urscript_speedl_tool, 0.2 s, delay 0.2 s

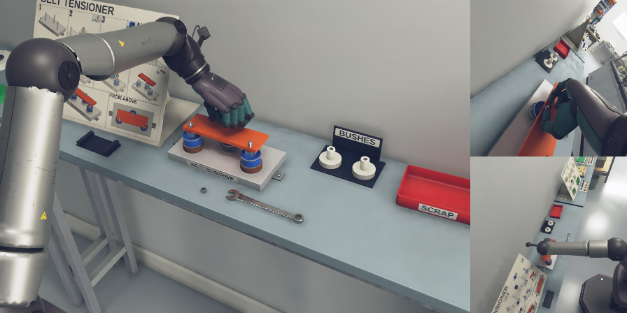R -50 683 924, 0 100 0, 92 0 -39, 9, tips 18 29 107, 18 64 108, 6 43 74, -10 40 66, -21 39 60. Base. Camera 1641, -4 64 77, 100 6 0

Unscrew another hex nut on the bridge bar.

speedl(in_tool([0.000, 0.000, 0.000, 0.00, 0.00, -0.39]), a=5)
rq_move(253)
set_thumb([0.001, -0.008, 0.000])
set_index([0.003, -0.011, 0.001])
set_middle([0.000, 0.000, 0.000])
set_ring([0.000, 0.000, 0.000])
set_little([0.000, 0.000, 0.000])
set_base([0.000, 0.000, 0.00])
